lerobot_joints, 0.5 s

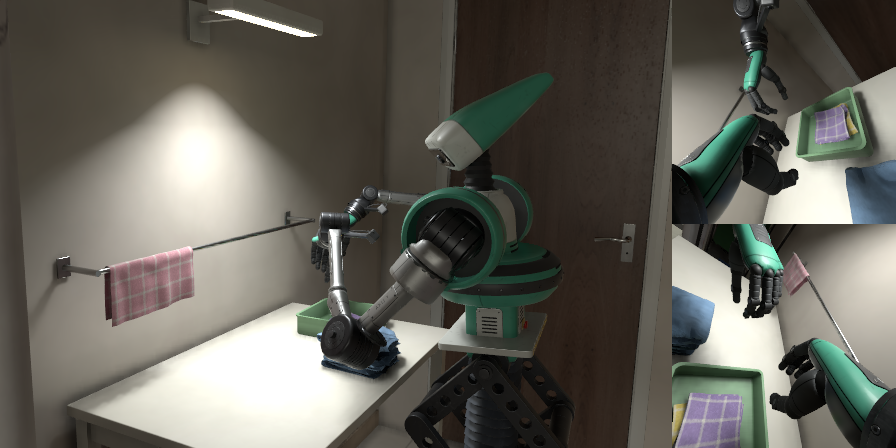R joints 78 75 -70 105 110 -54 -39, 501 -250 1045, 15 10 -98, 49 85 16, 37, tips 15 21 124, 21 73 125, 4 73 125, -13 73 122, -27 75 109. L joints 40 10 -40 116 -143 80 172, 440 -95 1037, 26 -17 -95, -40 88 -26, 37, tips 15 -21 124, 21 -73 125, 4 -73 125, -13 -74 122, -27 -76 109. Torso joints 295. Base. Camera -242 1321 1414, 42 -90 -15, -91 -42 1
{"right_j1.pos": 78.0, "right_j2.pos": 75.0, "right_j3.pos": -70.4, "right_j4.pos": 104.5, "right_j5.pos": 110.2, "right_j6.pos": -53.9, "right_j7.pos": -39.3, "right_grip.pos": 39, "right_thumb_x.pos": 14.9, "right_thumb_y.pos": 20.8, "right_thumb_z.pos": 124.4, "right_index_x.pos": 21.3, "right_index_y.pos": 72.7, "right_index_z.pos": 125.2, "right_middle_x.pos": 4.1, "right_middle_y.pos": 73.0, "right_middle_z.pos": 125.1, "right_ring_x.pos": -12.7, "right_ring_y.pos": 73.3, "right_ring_z.pos": 121.6, "right_little_x.pos": -27.3, "right_little_y.pos": 75.3, "right_little_z.pos": 109.4, "left_j1.pos": 39.9, "left_j2.pos": 9.7, "left_j3.pos": -40.2, "left_j4.pos": 116.4, "left_j5.pos": -143.5, "left_j6.pos": 79.6, "left_j7.pos": 172.0, "left_grip.pos": 39, "left_thumb_x.pos": 15.2, "left_thumb_y.pos": -20.9, "left_thumb_z.pos": 124.3, "left_index_x.pos": 21.1, "left_index_y.pos": -72.9, "left_index_z.pos": 124.9, "left_middle_x.pos": 4.4, "left_middle_y.pos": -73.3, "left_middle_z.pos": 125.4, "left_ring_x.pos": -12.8, "left_ring_y.pos": -73.6, "left_ring_z.pos": 121.6, "left_little_x.pos": -27.4, "left_little_y.pos": -75.7, "left_little_z.pos": 109.3, "t1.pos": 294.6, "forward.pos": 0.0, "left.pos": 0.0, "turn_left.pos": 0.0}

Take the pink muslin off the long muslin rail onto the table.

{"right_j1.pos": 82.9, "right_j2.pos": 68.5, "right_j3.pos": -72.8, "right_j4.pos": 116.2, "right_j5.pos": 84.7, "right_j6.pos": -45.9, "right_j7.pos": 1.0, "right_grip.pos": 39, "right_thumb_x.pos": 15.0, "right_thumb_y.pos": 20.5, "right_thumb_z.pos": 124.4, "right_index_x.pos": 21.3, "right_index_y.pos": 72.7, "right_index_z.pos": 125.2, "right_middle_x.pos": 4.1, "right_middle_y.pos": 73.0, "right_middle_z.pos": 125.1, "right_ring_x.pos": -12.6, "right_ring_y.pos": 74.0, "right_ring_z.pos": 121.5, "right_little_x.pos": -27.4, "right_little_y.pos": 76.0, "right_little_z.pos": 109.3, "left_j1.pos": 32.9, "left_j2.pos": 12.2, "left_j3.pos": -21.7, "left_j4.pos": 124.8, "left_j5.pos": -143.6, "left_j6.pos": 87.2, "left_j7.pos": 172.3, "left_grip.pos": 39, "left_thumb_x.pos": 15.3, "left_thumb_y.pos": -20.7, "left_thumb_z.pos": 124.3, "left_index_x.pos": 21.1, "left_index_y.pos": -72.9, "left_index_z.pos": 124.9, "left_middle_x.pos": 4.4, "left_middle_y.pos": -73.3, "left_middle_z.pos": 125.3, "left_ring_x.pos": -12.7, "left_ring_y.pos": -74.0, "left_ring_z.pos": 121.5, "left_little_x.pos": -27.4, "left_little_y.pos": -75.2, "left_little_z.pos": 109.2, "t1.pos": 293.9, "forward.pos": 0.0, "left.pos": 0.0, "turn_left.pos": 0.0}
